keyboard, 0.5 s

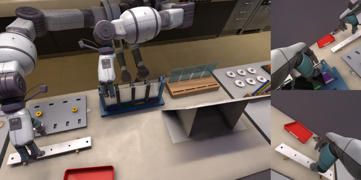R -368 568 181, 1 100 -3, 23 -3 -97, 59, tips 22 19 153, 30 98 155, 5 98 154. L -116 503 401, 1 100 -6, -22 6 97, 20, tips 22 -38 153, 30 -78 155, 6 -78 154. Camera 669, 2 78 63, 100 -2 0

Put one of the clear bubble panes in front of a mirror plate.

L> d22 r56 w11 q1 z3
